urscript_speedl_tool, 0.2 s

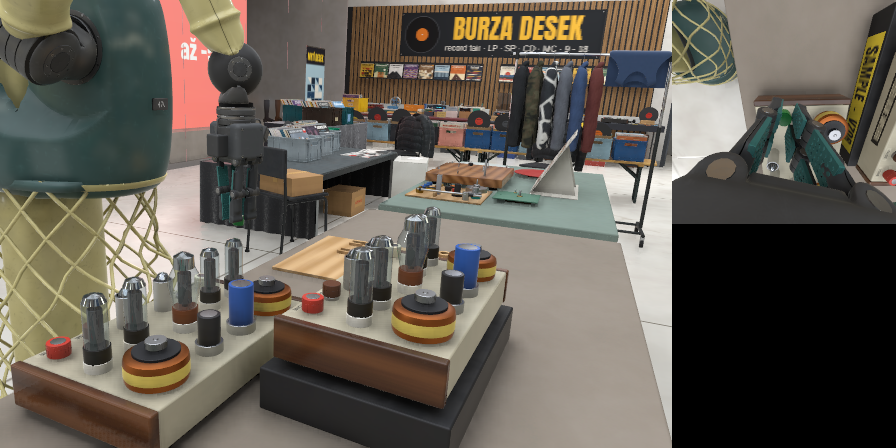R -160 208 889, 1 100 1, 73 0 -68, 15. Base. Camera 409, 1 25 97, 100 -4 0

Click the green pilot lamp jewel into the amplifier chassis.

speedl(in_tool([-0.231, -0.011, -0.038, 0.01, -0.02, -0.60]), a=5)
rq_move(254)
set_base([0.000, 0.000, 0.00])
